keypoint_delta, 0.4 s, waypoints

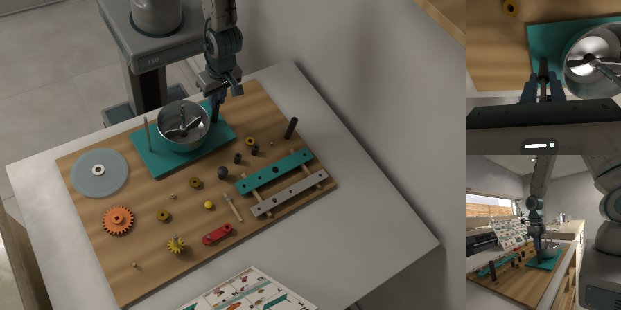R 44 831 640, 0 100 0, -84 0 -55, 19. Base. Camera 954, 9 87 49, 99 -11 0

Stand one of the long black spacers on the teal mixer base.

R500502501484500488516500508 B500500500
